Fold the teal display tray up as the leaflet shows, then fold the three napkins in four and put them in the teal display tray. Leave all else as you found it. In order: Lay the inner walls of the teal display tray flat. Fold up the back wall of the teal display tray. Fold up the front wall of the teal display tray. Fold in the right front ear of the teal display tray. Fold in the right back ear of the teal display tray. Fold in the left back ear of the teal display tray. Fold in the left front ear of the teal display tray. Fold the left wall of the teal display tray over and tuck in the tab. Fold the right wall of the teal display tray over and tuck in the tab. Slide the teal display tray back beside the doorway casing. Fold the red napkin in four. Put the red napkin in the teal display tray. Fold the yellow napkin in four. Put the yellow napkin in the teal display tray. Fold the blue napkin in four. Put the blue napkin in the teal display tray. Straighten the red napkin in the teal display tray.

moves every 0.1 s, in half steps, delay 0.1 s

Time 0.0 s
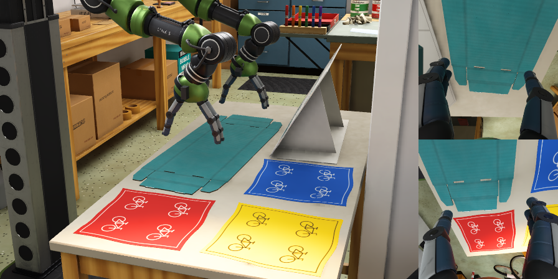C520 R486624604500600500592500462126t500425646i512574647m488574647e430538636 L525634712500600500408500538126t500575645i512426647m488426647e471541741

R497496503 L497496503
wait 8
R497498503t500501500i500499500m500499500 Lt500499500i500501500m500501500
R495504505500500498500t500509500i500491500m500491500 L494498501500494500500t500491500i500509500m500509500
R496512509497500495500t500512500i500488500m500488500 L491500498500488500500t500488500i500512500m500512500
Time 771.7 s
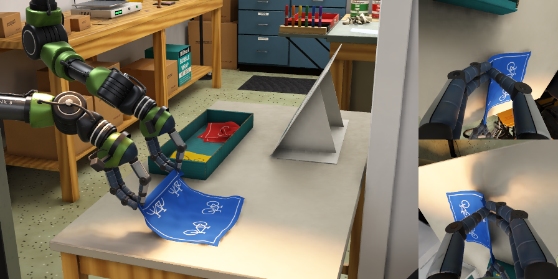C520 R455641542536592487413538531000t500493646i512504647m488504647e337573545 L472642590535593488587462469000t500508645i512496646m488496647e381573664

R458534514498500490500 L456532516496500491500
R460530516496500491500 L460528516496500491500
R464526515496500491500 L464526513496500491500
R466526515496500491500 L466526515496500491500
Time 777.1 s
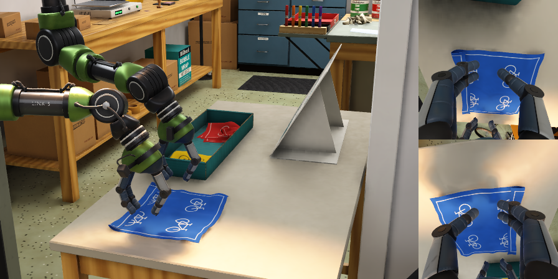C520 R461645542499600501406499534033t500474645i512524647m488524646e359575547 L476644587499600500594501466032t500525646i512476647m488476646e396575648

R504508497500498500500 L500510498
R506516497500496500500 L500518498500498500500
R507522495 L497526496500496500500
R505528495500496500500 L497530496500494500500
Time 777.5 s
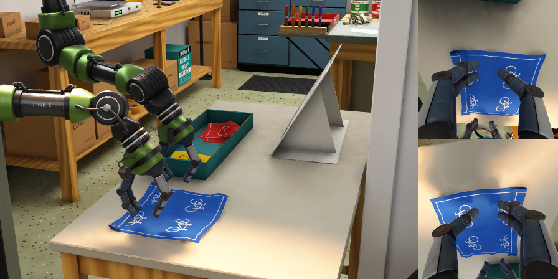C520 R461646542499600501406499533033t500474645i512524647m488524646e360575547 L476646586499600501594501466032t500525646i512476647m488476646e396575648

R506530497500496500500 L497532496
R502530498 L499530496
R500530500 L500530498
R498524500 L498524500
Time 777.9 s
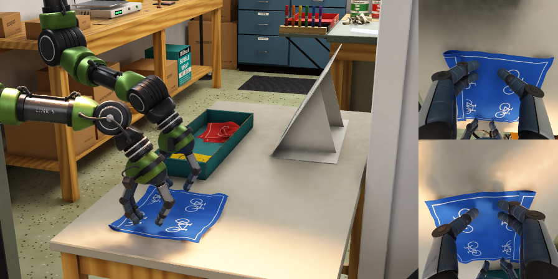C520 R462652541498600501405498531033t500474645i512524647m488524646e363574547 L476652585499600501595502469032t500525646i512476647m488476646e398574646

R498518500 L498518500
L498510500
hold
hold
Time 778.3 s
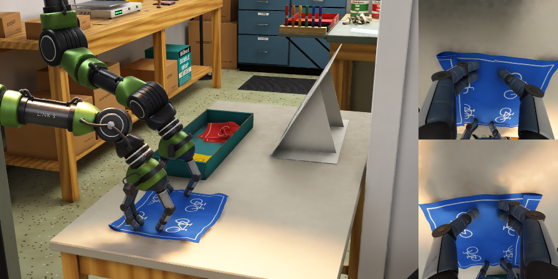C520 R463654541499600501405499531032t500475645i512524647m488524646e363574547 L476654585499600501595501469031t500524645i512476647m488476646e398574646

Lt500501500
hold
Rt500503500i500496500m500496500 Lt500497500i500504500m500504500
Rt500504500 Lt500496500i500505500
Ri500495500m500495500 Lm500505500
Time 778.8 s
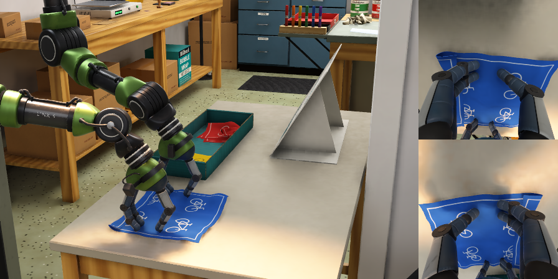C520 R463655541499600501405499531028t500477645i512522646m488522646e363574547 L477654585499600500595501469027t500523645i512479646m488478646e398574646

Rt500504500i500496500m500495500 Lt500496500i500505500m500505500
Ri500496500m500495500 Li500504500m500505500
Rt500503500i500496500m500495500 Lt500497500i500504500m500505500
Rt500503500i500496500m500495500 Lt500497500i500504500m500505500
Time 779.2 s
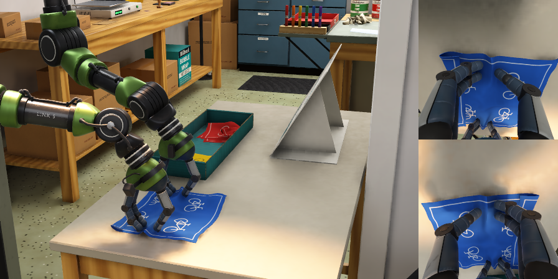C520 R463655541499600501405499531020t500480645i512518646m488517646e363574547 L476655585499600500595501469019t500519645i512483646m488483646e398574646

Rt500503501i500496500m500495500 Lt500497501i500504500m500505500
Rt500503501i500496500m500495500 Lt500497501i500504500m500504500
Rt500503500i500496500m500495500 Lt500497500i500504500m500504500
Rt500504500i500496500m500495500 Lt500496500i500504500m500505500
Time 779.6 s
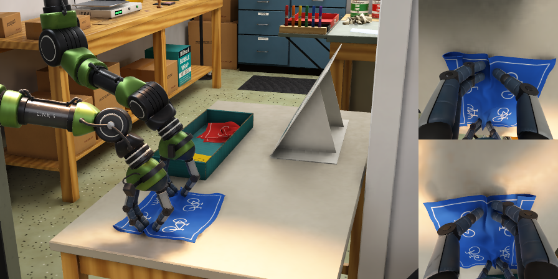C520 R463655541499600501405499531011t500484645i512513646m488511647e364574547 L477654585499600500595501469010t500515645i512488646m488488646e398574646

Rt500504500i500496500m500495500 Lt500496500i500504500
Ri500496500m500495500 Li500504500m500505500
Rt500504500i500496500m500495500 Lt500496500i500504500m500505500
Ri500496500m500495500 Li500504500m500505500
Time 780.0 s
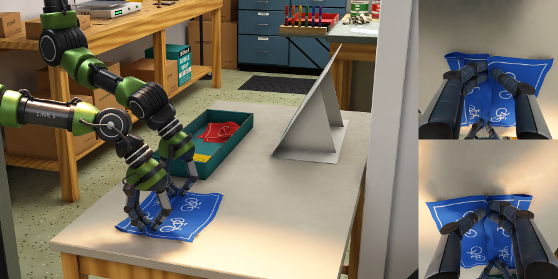C520 R463655541499600501405499531002t500488645i512508646m488505646e363574547 L476654585499600500595501469001t500511645i512492646m488493646e398574646

Rt500503500i500496500m500495500 Lt500496500i500504500m500505500
Rt500504500i500496500m500496500 Li500505500m500505500
Ri500496500 Lt500501500i500505500
Rt500499500i500495500 Li500506500
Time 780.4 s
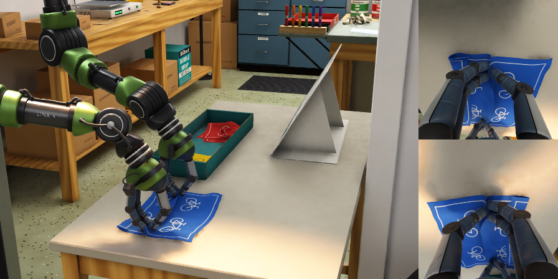C520 R463654541499600501405499531000t500489646i512506647m488503647e364574547 L476654585499600500595501469000t500511646i512495647m488497647e398574646

Ri500494500m500499500 Lt500497499i500503499m500503499
Rt500504498i500497498m500496498 Lt500492498i500504498m500505498
Rt500509497i500496497m500494497 Lt500491497i500504497m500505497
hold
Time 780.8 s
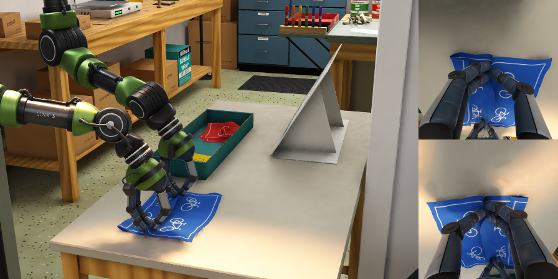C520 R462654541499600501405499531000t500488645i512503647m488502647e364574547 L476654585499600500595501469000t500511646i512496647m488498647e399574646

Lm500506497
hold
hold
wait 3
R496496501 L496494503
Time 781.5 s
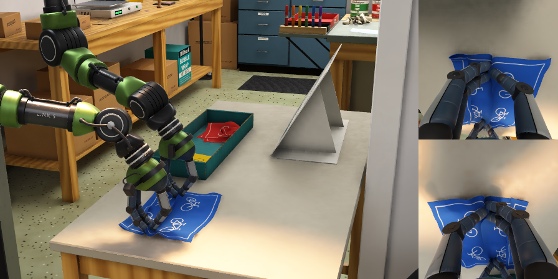C520 R463654541499600501405499531000t500490645i512504646m488502647e364574547 L477654585499600500595501469000t500510645i512496646m488497647e398574646

R496484503498500500500 L496482503
R498462502 L496460503
R498444502500500498500 L498444500500500498500
R498434500500500498500 L500434498
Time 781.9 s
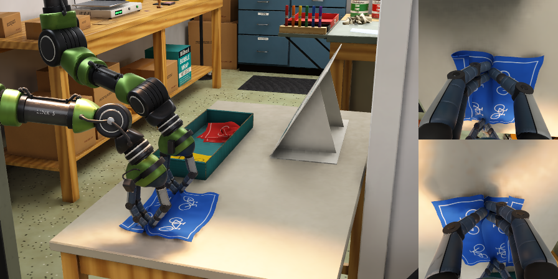C520 R463651541499600500405499531000t500490645i512504646m488502647e363575547 L476651585499600500595501469000t500509645i512496646m488497647e398575647

R498432498 L503432495
R505432495 L507432497
R511434494500502500500 L513434495
R519436492 L519436494500502500500
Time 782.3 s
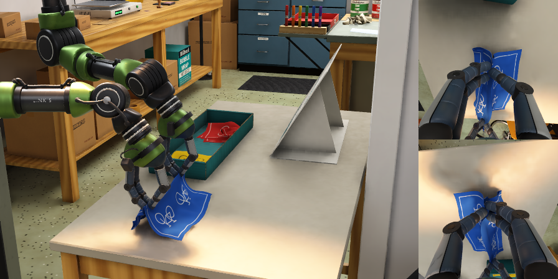C520 R463638541500600500405500531000t500490645i512504646m488502647e361575547 L478638585500600500595500469000t500509645i512496646m488497647e397575648

R523436492 L525438491
R525438491 L527438491
R525438491 L529438491
R531442490500502500500 L532442488
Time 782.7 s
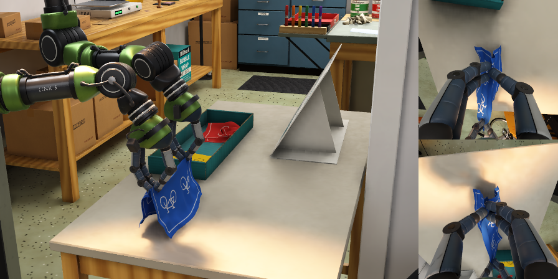C520 R467629539500600500405500532000t500490645i512504646m488502647e363574547 L482629584500600500595500468000t500509645i512496646m488497647e399574646

R536446487 L538448485500502500500
R546458483 L548460483
R554470482 L556470481
R561482478 L561480478
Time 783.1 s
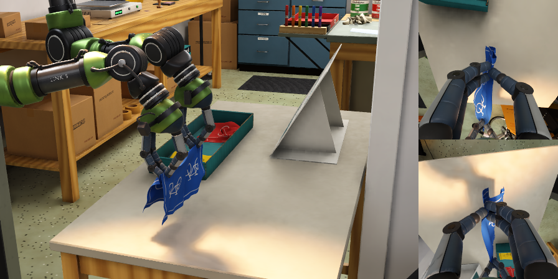C520 R474620537500600500405500533000t500490645i512504646m488502647e370574546 L489620581500600500594500467000t500509645i512496646m488497647e404574641

R561488476 L563488476
R562490474 L563490478
R560492474 L563492478
R560492474 L561490478
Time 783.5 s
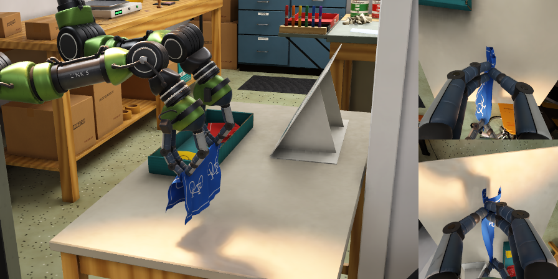C520 R486618532500600500405499533000t500490645i512504646m488502647e384570545 L502618577499600500594501467000t500509645i512496646m488497647e416570634

R557494477500502498500 L559492479
R547494481 L549492481
R534494487 L536494485
R519494494 L519496492500502498500
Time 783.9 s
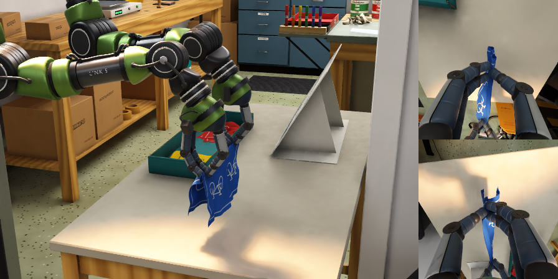C520 R495618529500600500406500533000t500490645i512504646m488502647e391568543 L510617573499600500594501467000t500509645i512496646m488497647e422567630

hold
hold
hold
hold
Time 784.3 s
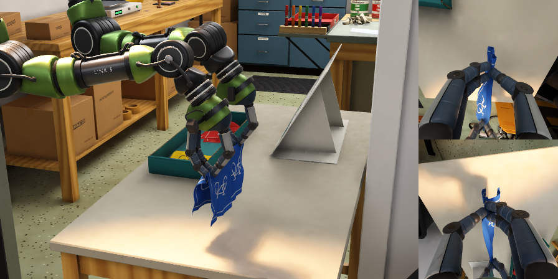C520 R497617529500600500406500533000t500490645i512504646m488502647e394567543 L512617573500600500594500466000t500509645i512496646m488497647e424566629

hold
hold
hold
L498498500
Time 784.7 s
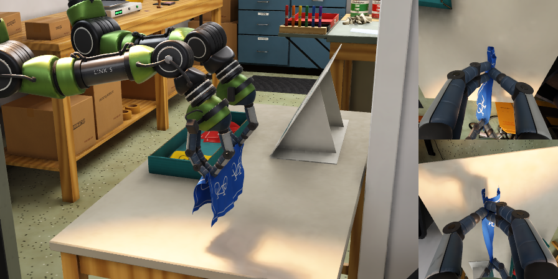C520 R497617529500600500406500533000t500490645i512504646m488502647e394567543 L512617573500600500594500466000t500509645i512496646m488497647e424566629

hold
hold
hold
R498510500 L498508500
R498520500 L498518500
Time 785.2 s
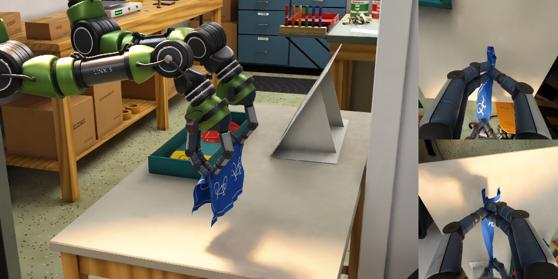C520 R497617529500600500406500533000t500490645i512504646m488502647e394567543 L512617573500600500594500466000t500509645i512496646m488497647e424566628

R498528500 L496526501
R496526503 L494528501
R487526507 L485528505
R476526511498500498500 L473528509500500498500
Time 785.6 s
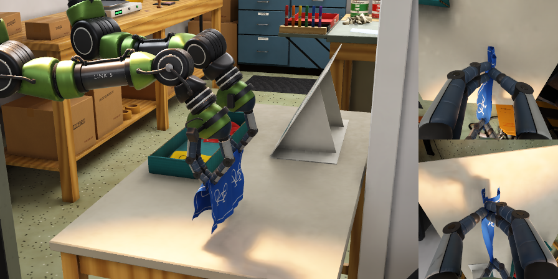C520 R496622529500600500406500533000t500490645i512504646m488502647e393567543 L511622573500600500594500466000t500509645i512496646m488497647e424567629

R466526513 L464528513
R462526513499500496500 L462526513497500496500
R458526514499500494500 L460524516497500494500
R456524514499500492500 L456522516497500493500
